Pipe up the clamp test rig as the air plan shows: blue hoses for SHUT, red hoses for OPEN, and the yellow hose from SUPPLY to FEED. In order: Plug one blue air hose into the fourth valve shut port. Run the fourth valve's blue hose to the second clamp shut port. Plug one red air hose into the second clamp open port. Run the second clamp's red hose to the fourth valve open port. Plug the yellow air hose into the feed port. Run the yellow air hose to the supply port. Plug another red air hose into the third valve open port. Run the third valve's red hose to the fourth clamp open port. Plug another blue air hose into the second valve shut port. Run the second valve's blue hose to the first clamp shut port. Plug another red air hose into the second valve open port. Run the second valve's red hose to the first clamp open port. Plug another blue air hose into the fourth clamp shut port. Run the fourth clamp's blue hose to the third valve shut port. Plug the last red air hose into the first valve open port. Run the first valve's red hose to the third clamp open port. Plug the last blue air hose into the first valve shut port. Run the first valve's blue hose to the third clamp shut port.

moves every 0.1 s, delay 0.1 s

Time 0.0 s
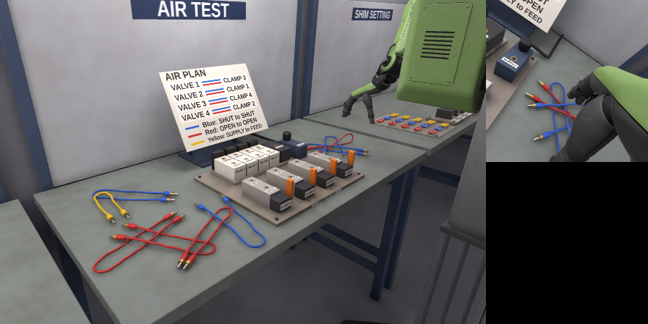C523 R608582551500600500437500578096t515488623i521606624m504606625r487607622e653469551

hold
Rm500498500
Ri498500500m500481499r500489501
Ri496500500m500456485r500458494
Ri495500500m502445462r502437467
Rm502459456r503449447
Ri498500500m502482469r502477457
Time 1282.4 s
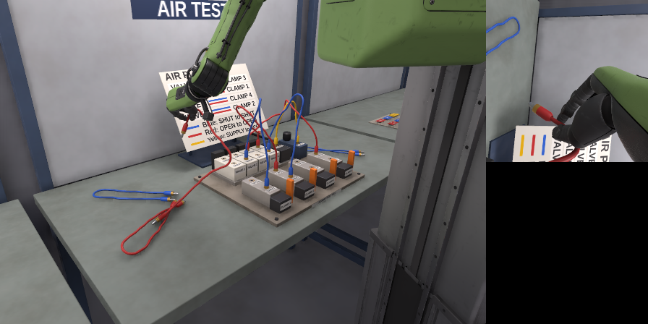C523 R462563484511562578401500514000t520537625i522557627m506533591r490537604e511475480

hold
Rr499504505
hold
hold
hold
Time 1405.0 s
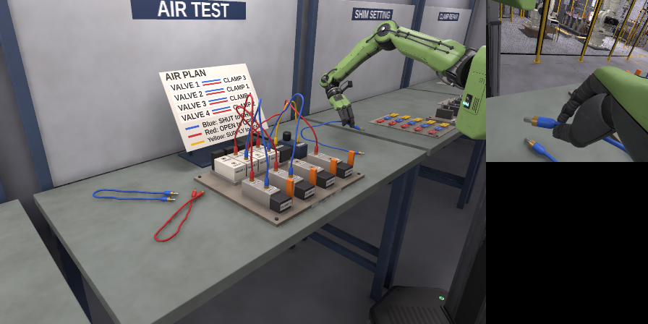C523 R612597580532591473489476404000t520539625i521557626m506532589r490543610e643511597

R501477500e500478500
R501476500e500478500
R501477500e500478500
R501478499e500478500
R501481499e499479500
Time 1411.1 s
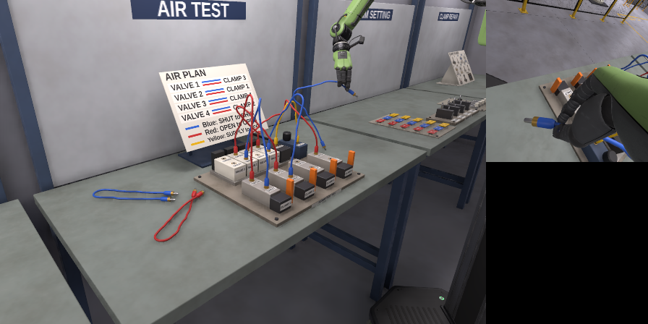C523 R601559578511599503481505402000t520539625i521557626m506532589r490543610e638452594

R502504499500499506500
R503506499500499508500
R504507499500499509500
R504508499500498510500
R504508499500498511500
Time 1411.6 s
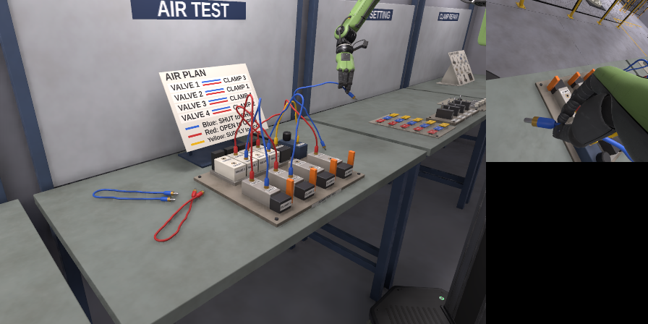C523 R602562578500600503482502402000t520539625i521557626m506532589r490543610e643454598

R503507499500499510500
R504507499500499510500
R504507499500499510500
R504507498501500510500
R504507498501500510500
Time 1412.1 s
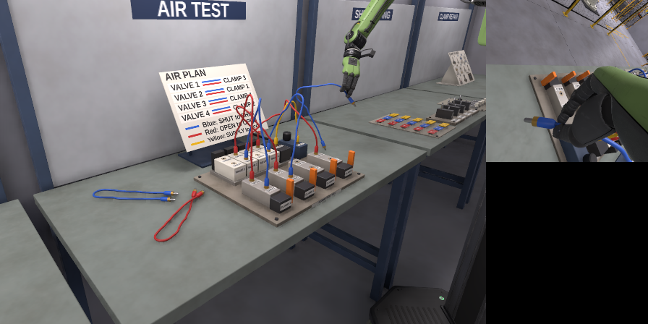C523 R604566578480598502484499401000t520539625i521557626m506532589r490543610e654459603

R504507498501500510500
R504507498501501510500
R504507498501501510500
R505506498501501510500
R504507498501502510500
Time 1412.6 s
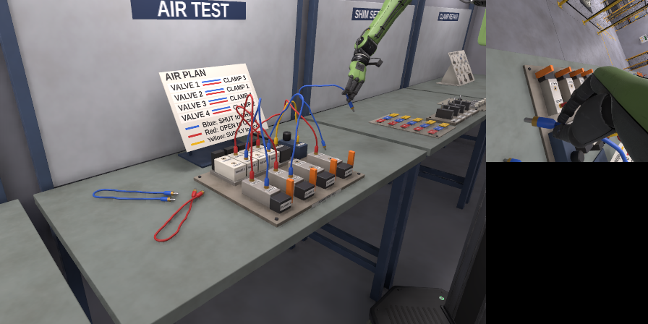C523 R605570577462592505483498401000t520539625i521557626m506532589r490543610e666466607

R504507498502503510500
R504507498502503510500
R505507497502503509500
R505507497502503509500
R504507496502504509500
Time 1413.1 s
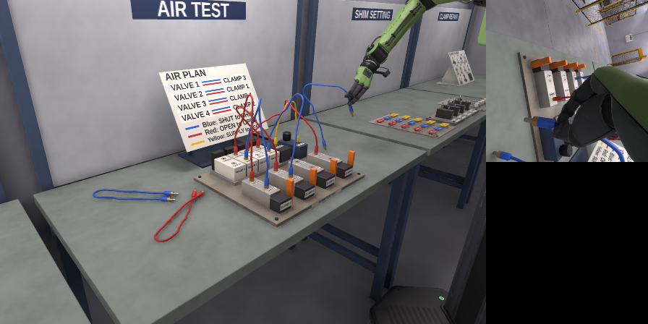C523 R607573576446584510479498402000t520539625i521557626m506532589r490543610e681477609

R504507496503505509500
R504508496503506508500
R504508496502506508500
R504508495502506508500
R503508494503506507500
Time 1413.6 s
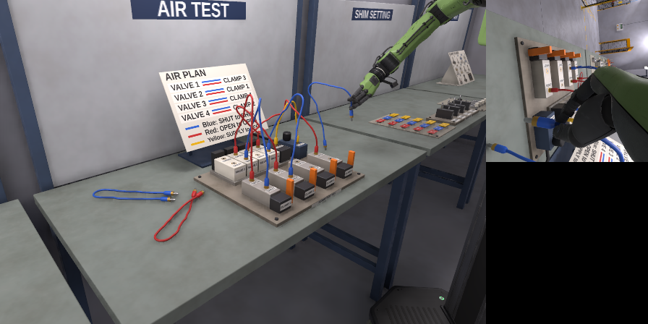C523 R609577575435573519470498405000t520539625i521557626m506532589r490543610e696491606

R503508494503507506500
R503509495503508506500
R502508495503507505500
R502507494503506504500
R502507495503506503500
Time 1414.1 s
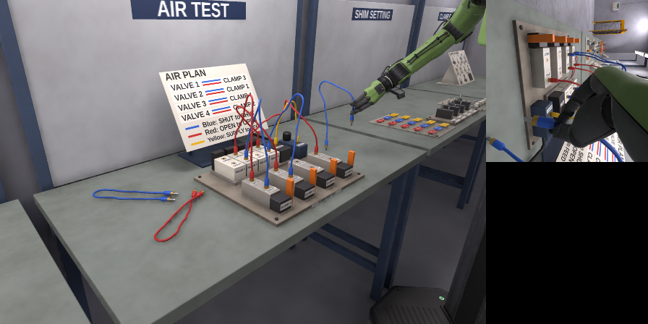C523 R610581573430564532458499409000t520539625i521557626m506532589r490543610e710507597

R501507496502505503500
R500504497501503502500
R500501498501501500500
hold
hold
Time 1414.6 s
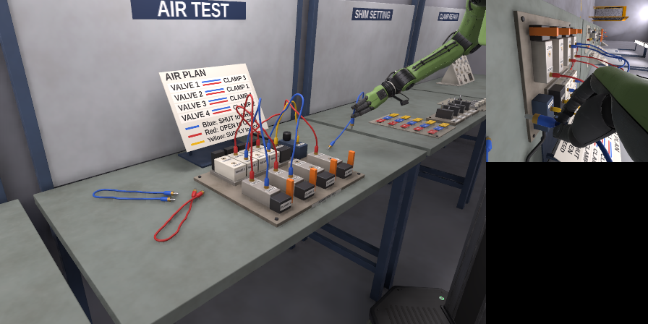C523 R611584571430560539451500413000t520539625i521557626m506532589r490542610e716516589

hold
R500500500
hold
hold
hold
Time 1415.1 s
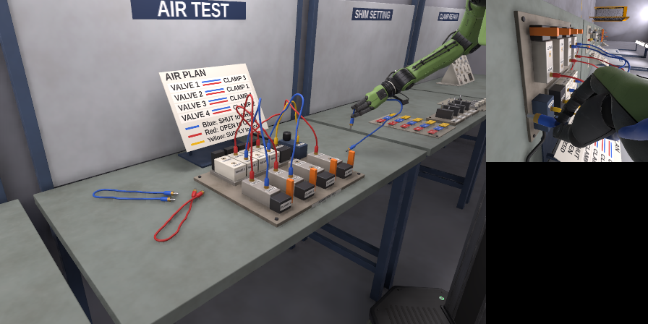C523 R611584571430560539451500413000t520539625i521557626m506532589r490543610e716516589

hold
hold
hold
B500500507
B500500521
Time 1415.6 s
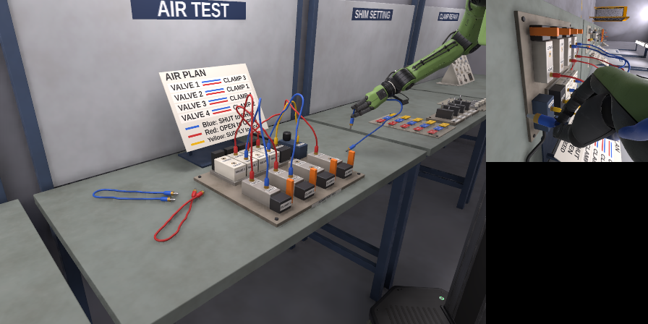C523 R611584571430560539451500413000t520539625i521557626m506532589r490543610e716516589

B500500537
B500500550
B500500560
B500500567
R500499499 B500500570
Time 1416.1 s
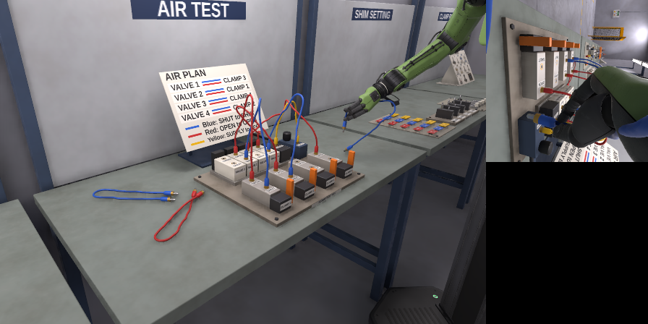C523 R599584558425560528465500406000t520539625i521557626m506532589r490543610e699516591

B500500569
R500500499 B500500564
B500500556
B500500545
B500500532
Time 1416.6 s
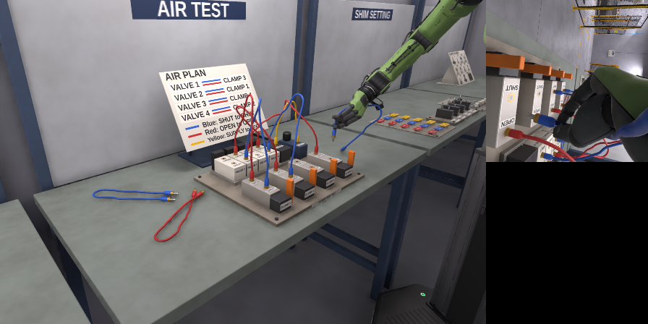C523 R582583531421560509489500401000t520539625i521557626m506532589r490543610e672516589

B500500516
R501501500
hold
R500500500
hold
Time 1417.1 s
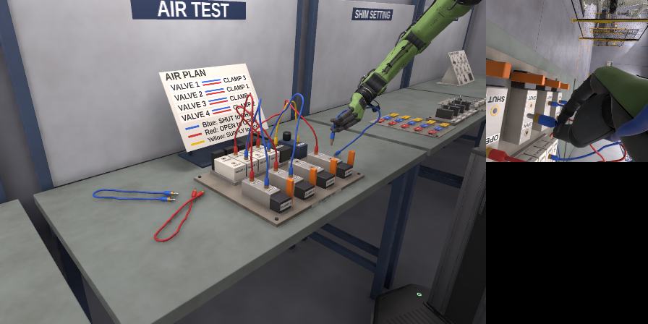C523 R580584524420560504495500400000t520539625i521557626m506532589r490543610e666516587

hold
hold
hold
R500503500
R500509500e500510500
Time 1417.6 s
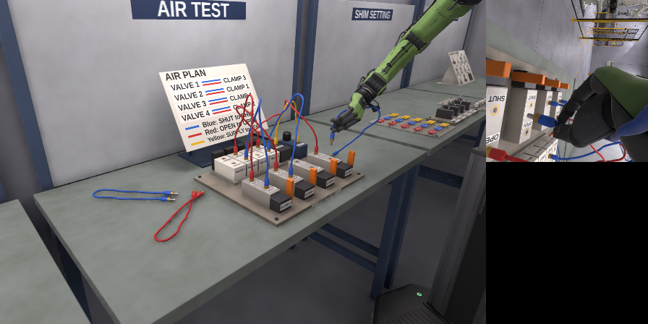C523 R580584524420560504495500400000t520539625i521557626m506532589r490543610e666516587

R500516500e501516500
R500518499e501518500
R500514499e500515500
hold
hold
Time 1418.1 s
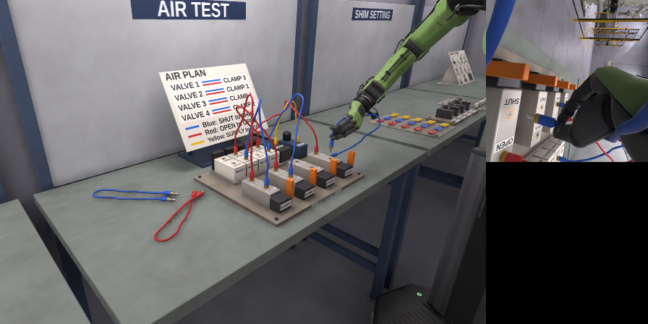C523 R580591524420560504495500400000t520539625i521557626m506532589r490543610e666523587

hold
hold
hold
hold
R500500500500501500500
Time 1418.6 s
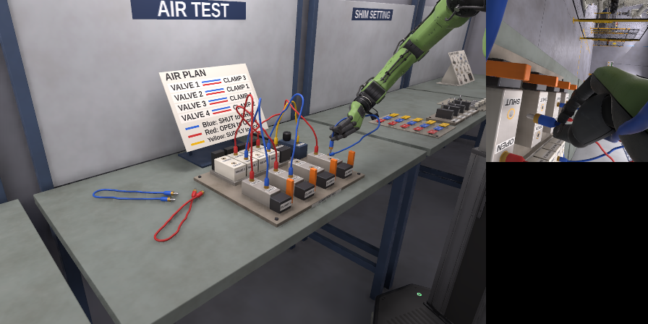C523 R580591524420560504495500400000t520539625i521557626m506532589r490543610e666523587

R501501499501502499500
R501501498501504499500
R501501498501504499500
R500501498502504499500
R500501498502505499500
